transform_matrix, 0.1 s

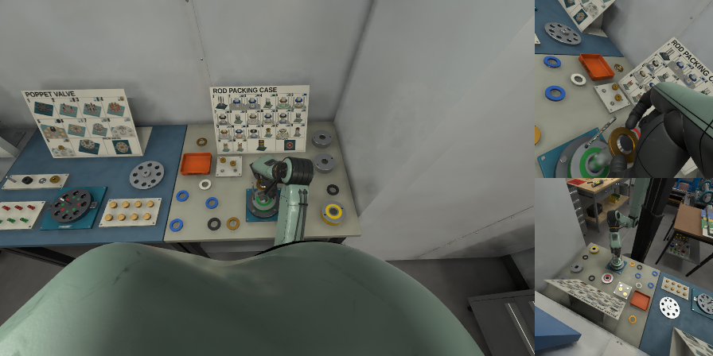R 424 288 166, -2 3 -100, 40 91 2, 28, tips 22 24 130, 23 88 131, 8 54 76, -13 51 68. Base. Head 34 58. Camera 86 39 880, 44 30 -85, 56 -83 0
matrix: -0.915 0.404 -0.022 0.424 0.403 0.915 0.030 0.288 0.032 0.019 -0.999 0.166; gripper: 0.028; thumb: 0.022 0.024 0.130; index: 0.023 0.088 0.131; middle: 0.008 0.054 0.076; ring: -0.013 0.051 0.068
base: 0.000 0.000 0.000
head: 0.598 1.010

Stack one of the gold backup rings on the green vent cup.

matrix: -0.902 0.406 -0.146 0.425 0.397 0.914 0.084 0.287 0.167 0.018 -0.986 0.161; gripper: 0.013; thumb: 0.022 0.040 0.125; index: 0.025 0.072 0.125; middle: 0.008 0.054 0.077
base: 0.000 0.000 -0.001
head: 0.596 1.010
